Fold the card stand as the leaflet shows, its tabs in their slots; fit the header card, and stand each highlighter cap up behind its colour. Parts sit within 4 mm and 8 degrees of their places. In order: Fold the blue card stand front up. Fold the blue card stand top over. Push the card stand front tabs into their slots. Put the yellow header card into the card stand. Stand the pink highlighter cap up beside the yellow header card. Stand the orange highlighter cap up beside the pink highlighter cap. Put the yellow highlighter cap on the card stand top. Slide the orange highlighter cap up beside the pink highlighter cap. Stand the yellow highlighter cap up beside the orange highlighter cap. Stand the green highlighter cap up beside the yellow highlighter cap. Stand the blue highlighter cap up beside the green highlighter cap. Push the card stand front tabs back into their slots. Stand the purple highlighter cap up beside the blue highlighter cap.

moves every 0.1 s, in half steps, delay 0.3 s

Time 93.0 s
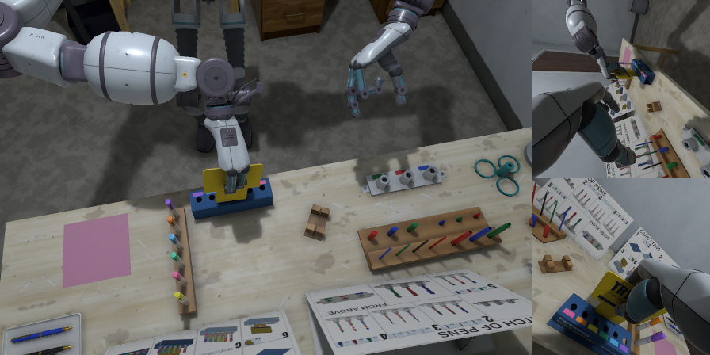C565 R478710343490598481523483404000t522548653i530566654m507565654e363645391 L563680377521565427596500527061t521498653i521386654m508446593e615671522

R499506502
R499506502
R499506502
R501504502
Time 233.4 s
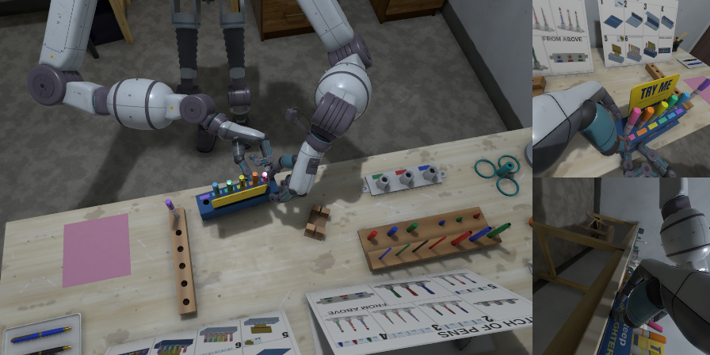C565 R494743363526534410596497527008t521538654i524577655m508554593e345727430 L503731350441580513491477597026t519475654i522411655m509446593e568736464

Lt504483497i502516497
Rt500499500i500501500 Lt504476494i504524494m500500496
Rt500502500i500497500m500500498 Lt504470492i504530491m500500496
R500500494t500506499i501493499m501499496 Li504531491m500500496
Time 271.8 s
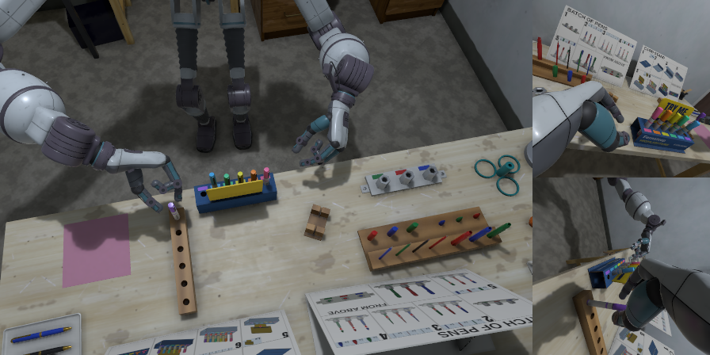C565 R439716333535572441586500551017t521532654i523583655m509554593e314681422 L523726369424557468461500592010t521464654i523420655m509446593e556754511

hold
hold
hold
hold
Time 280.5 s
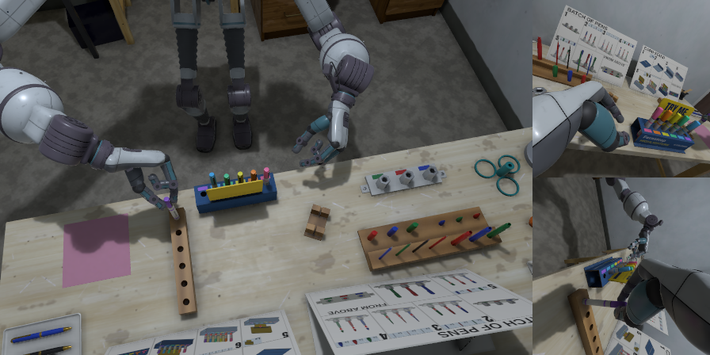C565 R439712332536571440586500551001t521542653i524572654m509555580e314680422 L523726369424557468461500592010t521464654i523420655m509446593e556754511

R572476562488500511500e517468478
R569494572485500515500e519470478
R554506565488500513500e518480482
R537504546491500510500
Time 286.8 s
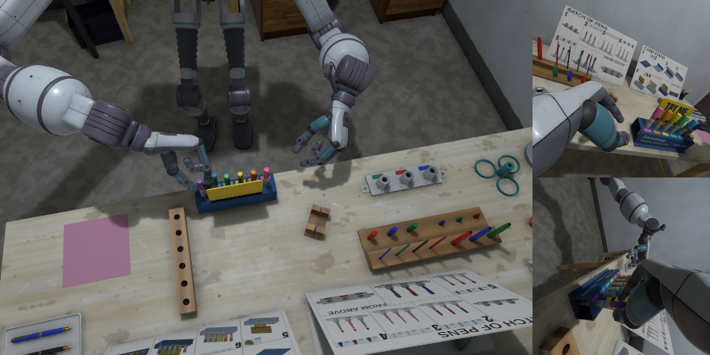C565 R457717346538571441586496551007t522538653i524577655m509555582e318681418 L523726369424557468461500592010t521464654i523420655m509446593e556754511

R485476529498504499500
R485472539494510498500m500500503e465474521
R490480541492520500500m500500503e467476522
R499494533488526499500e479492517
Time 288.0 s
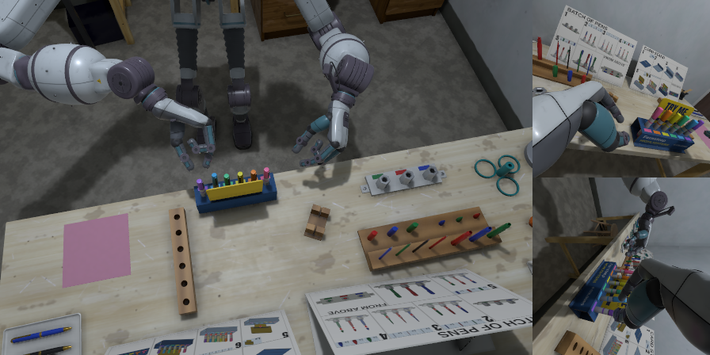C565 R456714358510557419599501513007t522538653i524578655m509554593e316694426 L523726369424557468462500592010t521464654i523420655m509446593e556754511

R516514482
R509508482
R505504483
R504502485
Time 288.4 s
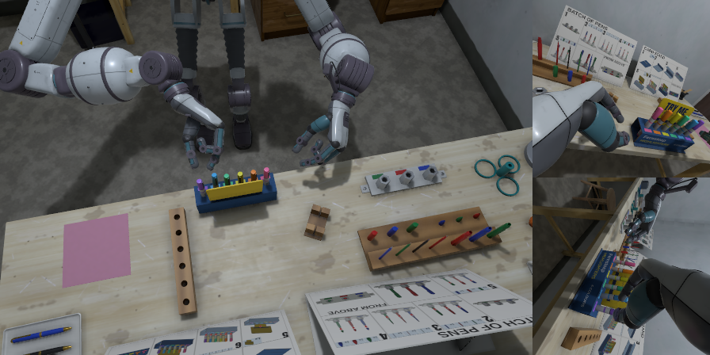C565 R458717359490548413599500488007t522538653i524578655m509554593e329713428 L523726369424557468461500592010t521464654i523420655m509446593e556754511

R504500487
R504500487
hold
hold
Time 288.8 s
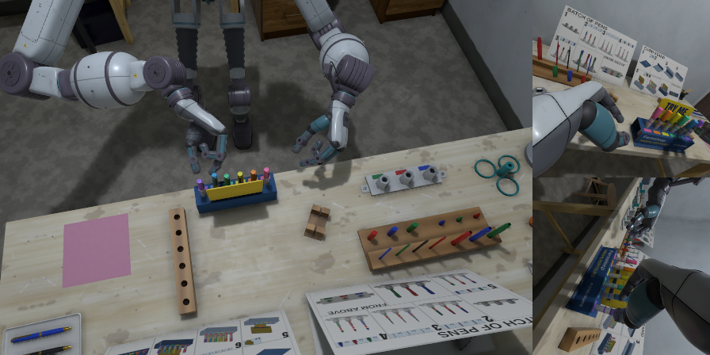C565 R460717355489547413599500487007t522538653i524578655m509554593e332714427 L523726369424557468461500592010t521464654i523420655m509446593e556754511

R497498512
R493494523
R491492531
R491492531
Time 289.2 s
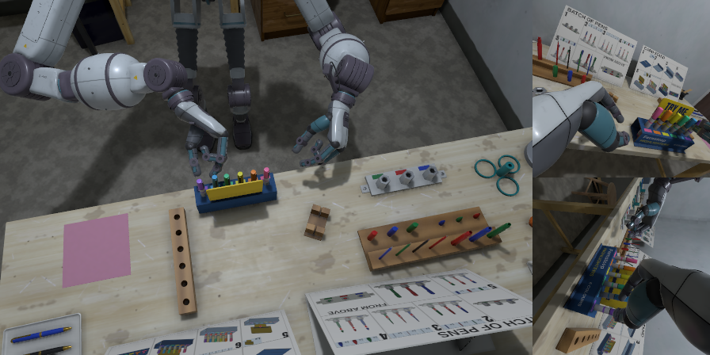C565 R460717354489547412599500487007t522538653i524578655m509554593e332714426 L523726369424557468461500592010t521464654i523420655m509446593e556754511

R495496519
R498498508
hold
hold
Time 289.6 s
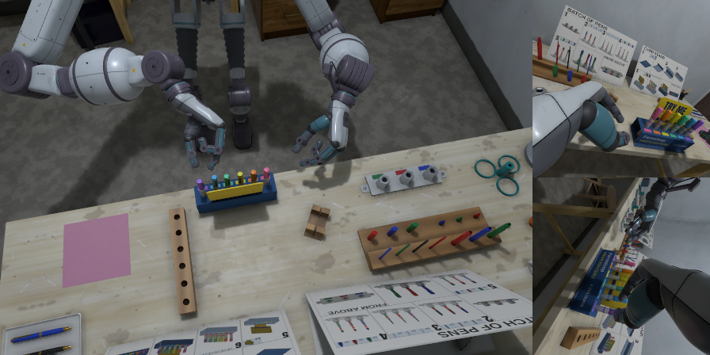C565 R458716360489547412599500488007t522538653i524578655m509554593e330715428 L523726369424557468462500592010t521464654i523420655m509446593e556754511

R508502494 Lt500503500i499498500
R516506486e515500490 L499498498t500506500i499494500
R520508481e520500487 L490488485501506498500t500509500i499491500
R518508480e518502488 L480474467501512496500t501510500i499490500
R511506484e510502493 L471460450501518496500t500511500i499489500
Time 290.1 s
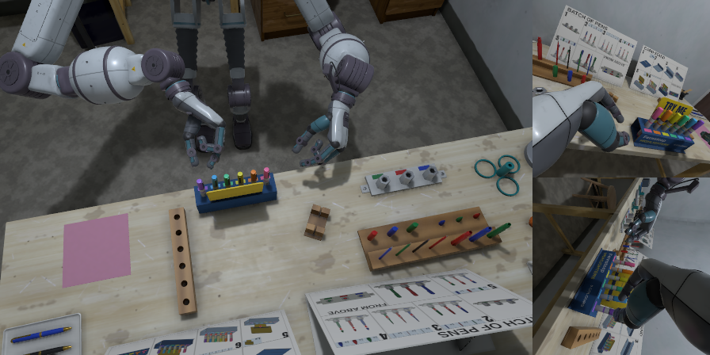C565 R459716360489547412599500488007t522538653i524578655m509554593e331715428 L523726369424557468462500592011t521464654i523419655m509446593e556754511

R501502488e503498497 L463454441502522494500t500511500i499489500
R496500491e498496499 L456452442502522494500t500511500i500489500
R496500493e498496501 L452462449501518496500t500509500i500492500
R496500493e498496499 L449478460501512498500
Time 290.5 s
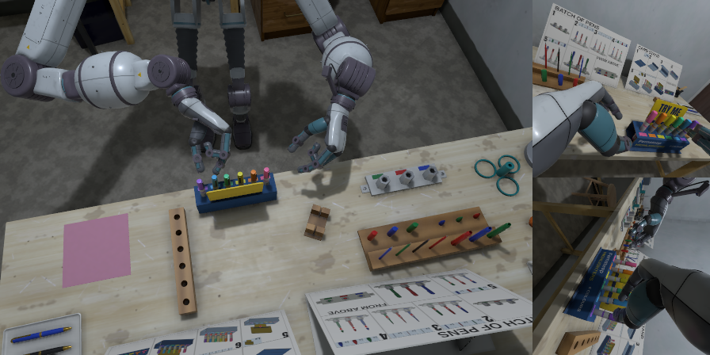C565 R462717356489547413599500487007t522538653i524578655m509554593e334715426 L520722364423559474468500595029t521476654i522408655m509446593e560752501

R496500493e498496499 L446490470
Re498498499 L444500478500502500500
R498498499 L445504482
R496496513 L446506485
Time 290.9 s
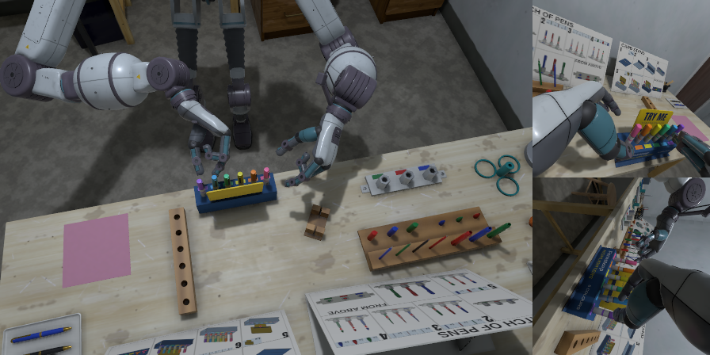C565 R461717354489547412599500487007t522538653i524578655m509554593e334714426 L510714354422561485481500598046t521487654i522396655m509446593e563746483

R490490526 L449506488
R477482529504492501500 L465504498
R463474519510480501500 L483500510
R450466500516468502500 L493500517
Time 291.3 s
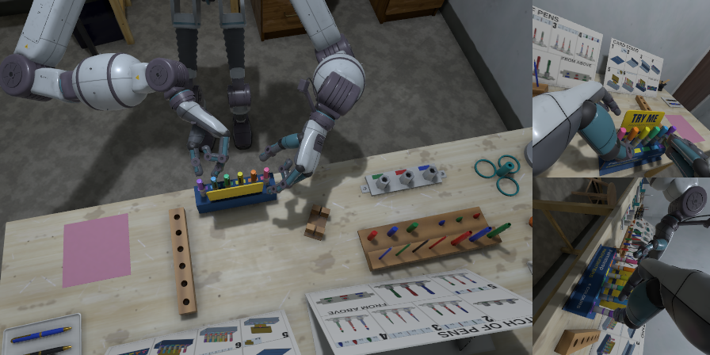C565 R461717355489547412599500487007t522538653i524578655m509554593e333714426 L499715350422561486482500598047t521488654i521396655m509446593e558748477

R443462488518460503500 L496500515
R444462478520458504500 L496502513
R448464477520462504500 L499502512
R453464476518464503500 L499500512
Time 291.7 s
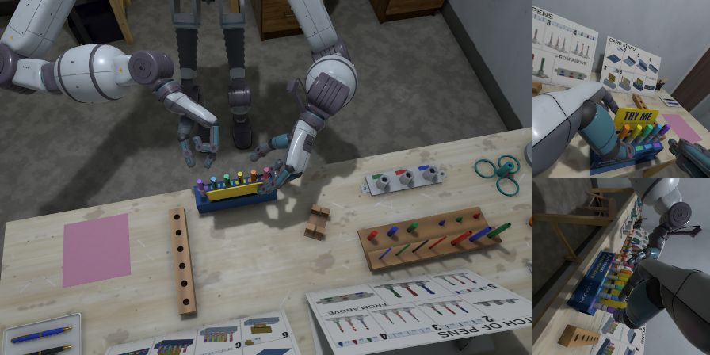C565 R455713359498552414600502499007t522538653i524578655m509554593e322705428 L494715351422561485481500598047t521488654i521396655m509446593e556749477

R455466477518466503500e458416509 L499500510
R453466476518466501500e476458510 L497500510
R457468477516468501500e492494506 L497500510
R464474481514472502500e504514501
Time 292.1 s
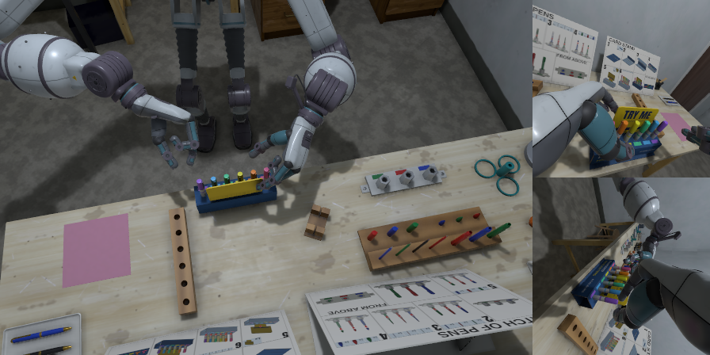C565 R446706355518561423597504526007t522538653i524578655m509554593e307682429 L494715354422561485481500598047t521488654i521396655m509446593e556750479

R475480487510478501500
R488488492506486502500
hold
R501498498502500501500
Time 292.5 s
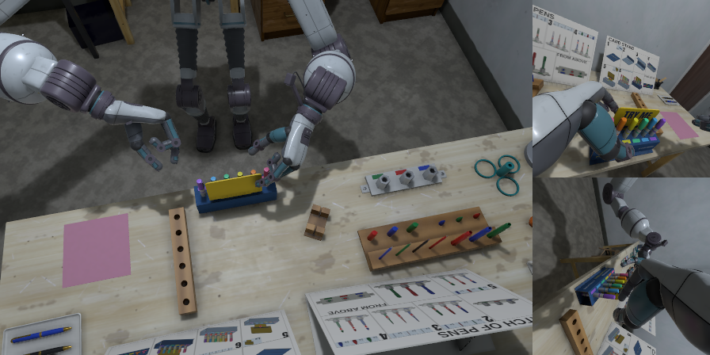C565 R438700352533569435589501546007t522538653i524578655m509554593e304677431 L493715356422561485481500598047t521488654i521396655m509446593e556750480

R500500500
hold
hold
L504500495
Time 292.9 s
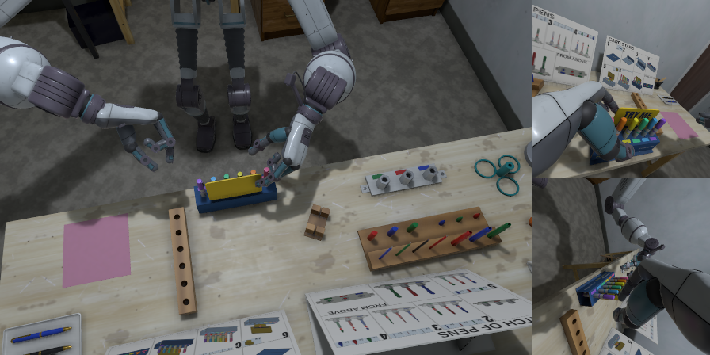C565 R436699351536571439586500551007t522538653i524578655m509554593e305678430 L494715356422561485481500598047t521488654i521396655m509446593e556750480

L510498488
L527494491
L549490497
L573486508
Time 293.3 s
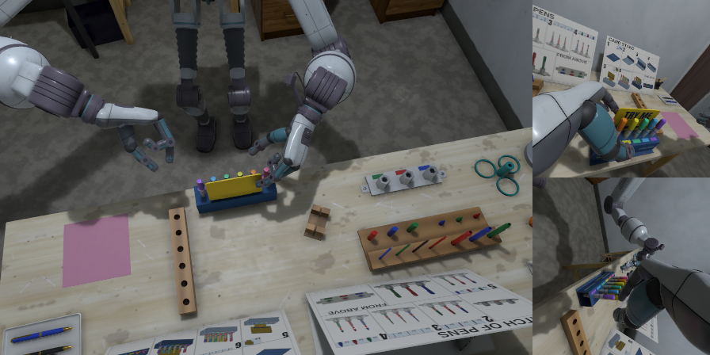C565 R436699351536571439586500551007t522538653i524578655m509554593e305678430 L494715355422561485481500598047t521488654i521396655m509446593e556750480

L587480516e541480522
L594470527e546478528
L592460535e548474528
L586450541e548468528
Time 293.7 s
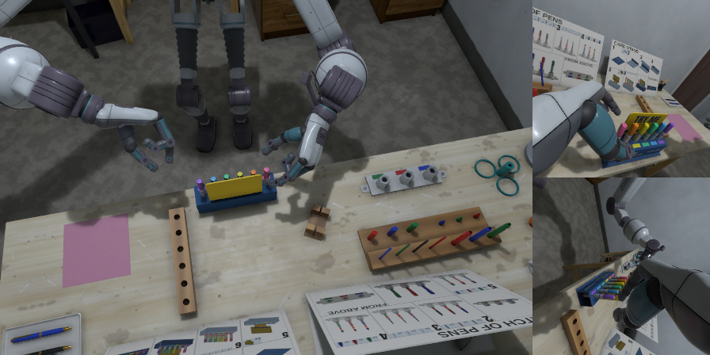C565 R436699351536571439586500551007t522538653i524578655m509554593e305678430 L505713355422561485481500598047t521488654i521396655m509446593e561747481

L577446543e545470525
L560454536e534474518
L541470524
L520486512
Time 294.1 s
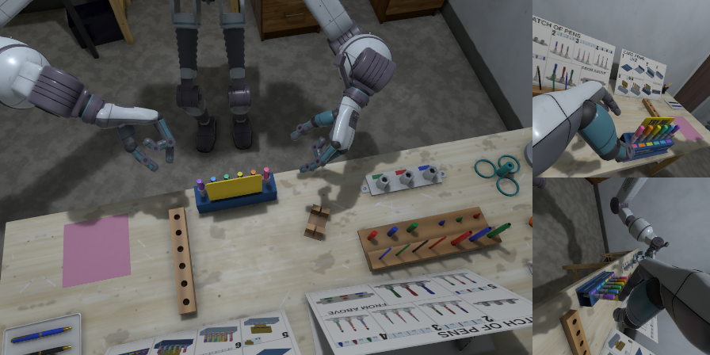C565 R436699351536571439586500551007t522538653i524578655m509554593e305678430 L523705362422561485481500598047t521488654i521396655m509446593e570743487

L507496504
hold
hold
hold
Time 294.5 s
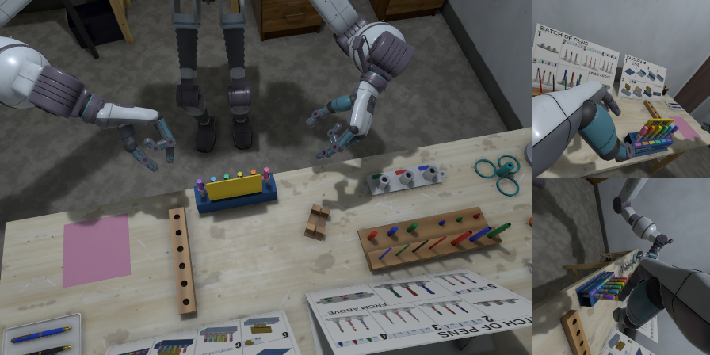C565 R436699351536571439586500551007t522538653i524578655m509554593e305678430 L530699366422561485481500598047t521488654i521396655m509446593e575739490

hold
hold
hold
hold
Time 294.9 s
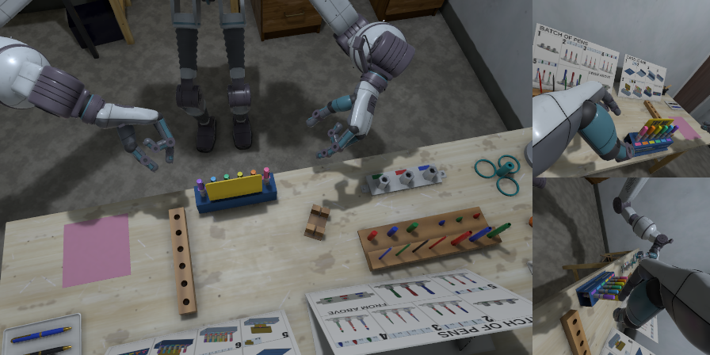C565 R436699351536571439586500551007t522538653i524578655m509554593e305678430 L530699366422561485481500598047t521488654i521396655m509446593e575739490

hold
hold
hold
hold
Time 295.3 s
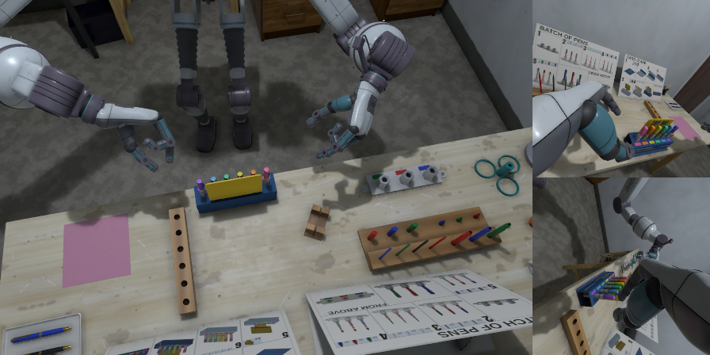C565 R436699351536571439586500551007t522538653i524578655m509554593e305678430 L530699366422561485481500598047t521488654i521396655m509446593e575739490

done
